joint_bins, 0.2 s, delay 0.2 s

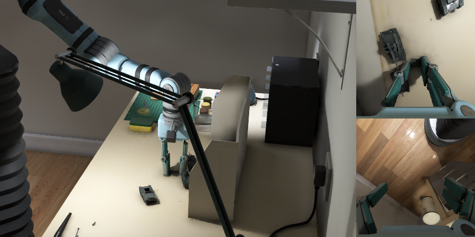R joints 31 24 82 22 -113 -3, 429 -354 100, 0 0 -100, 0 100 0, 120. L joints 32 32 51 26 -88 119, 418 456 18, 0 0 -100, -67 -74 0, 28. Torso joints 349. Camera 1554 -343 793, -74 53 -41, 57 82 2

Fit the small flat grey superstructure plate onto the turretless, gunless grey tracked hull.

128 128 128 128 128 128 255 128 128 127 128 129 128 59 128
